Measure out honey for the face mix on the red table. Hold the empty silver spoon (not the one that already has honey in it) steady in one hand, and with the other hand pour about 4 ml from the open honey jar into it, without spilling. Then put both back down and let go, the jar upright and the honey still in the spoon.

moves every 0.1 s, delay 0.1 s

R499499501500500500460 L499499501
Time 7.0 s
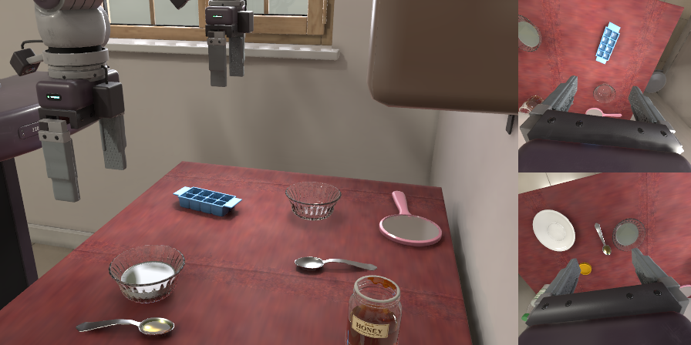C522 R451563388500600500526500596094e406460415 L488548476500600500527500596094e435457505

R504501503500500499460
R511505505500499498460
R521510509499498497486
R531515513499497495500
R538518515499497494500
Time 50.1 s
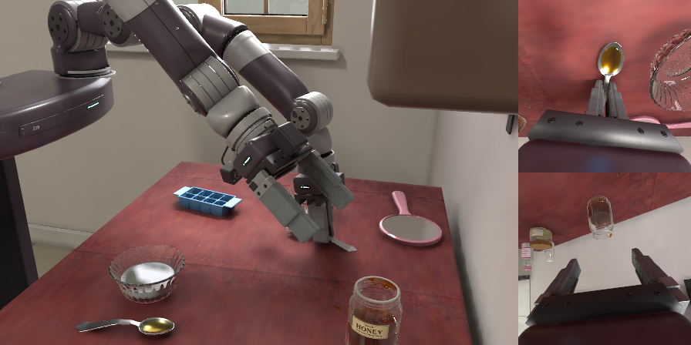C522 R525574385566562457554500584094e436491419 L532614442515598491551500586011e472525480

hold
L499500502501500500527
hold
hold
hold
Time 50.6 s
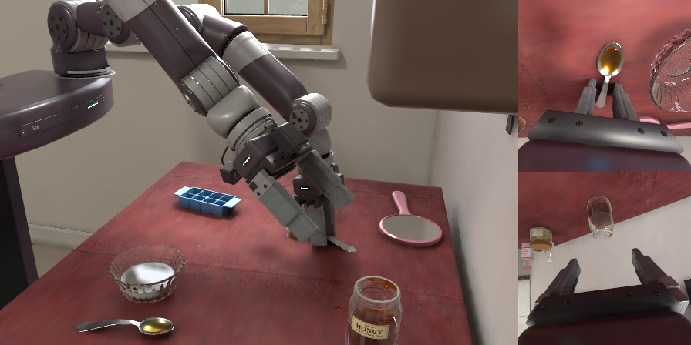C522 R525574385566562457554500584094e436491419 L533615442515598491552500586038e472525480

L498496500
L498491500
L497484502
L494477504
L490474507
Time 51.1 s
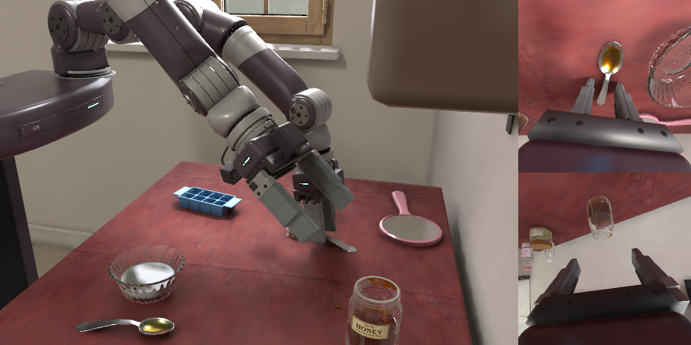C522 R525574385566562457554500584094e436491419 L532611442515598491552500586038e472521480

L485472510
L484474510500500501500
L488480508
L492488506
L496495503
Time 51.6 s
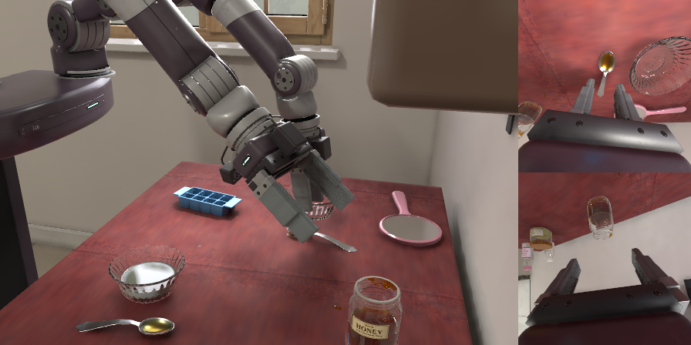C522 R525574385566562457554500584094e436491419 L526598446515598491552500586038e468502482

hold
hold
hold
hold
hold
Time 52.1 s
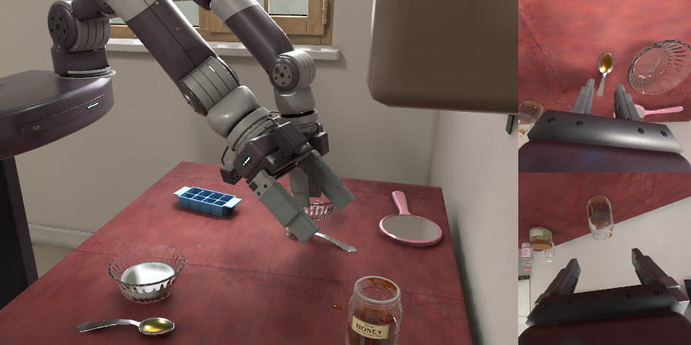C522 R525574385566562457554500584094e436491419 L525597447515599491551500586038e468501483

hold
hold
hold
hold
hold
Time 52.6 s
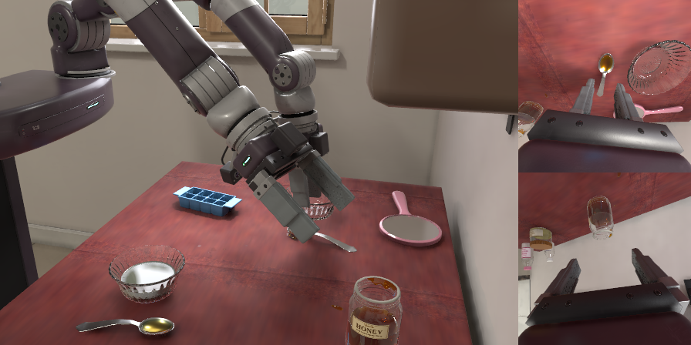C522 R525574385566562457554500584094e436491419 L525597447515599491551500586038e468501483

hold
hold
hold
hold
hold
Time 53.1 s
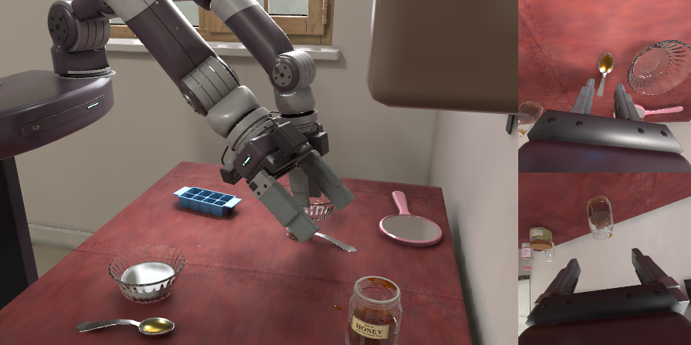C522 R525574385566562457554500584094e436491419 L525597447515599491551500586038e468501483

hold
hold
hold
hold
hold
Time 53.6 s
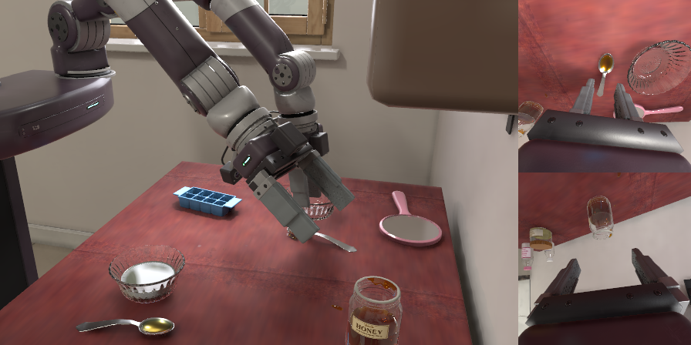C522 R525574385566562457554500584094e436491419 L525597447515599491551500586038e468501483

done
